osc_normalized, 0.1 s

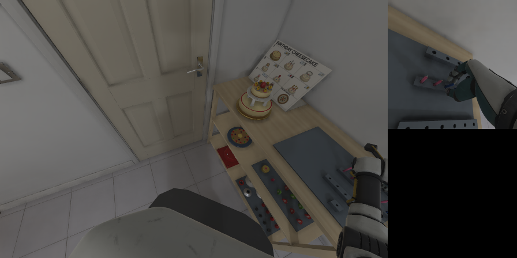R 498 -599 64, 0 0 -100, 45 -89 0, 15, tips 15 32 125, 24 62 125, 7 62 126, -10 41 66, -21 39 60. Base. Camera 60 21 696, 55 22 -80, 37 -93 0

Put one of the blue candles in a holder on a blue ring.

[-0.002, -0.003, -0.003, 0.000, 0.000, 0.000, 0.68, 0.000, 0.000, 0.000, 0.000, 0.000, 0.000, 0.000, 0.000, 0.000, 0.000, 0.000, 0.000, 0.000, 0.000, 0.000, 0.000, 0.000, 0.000]
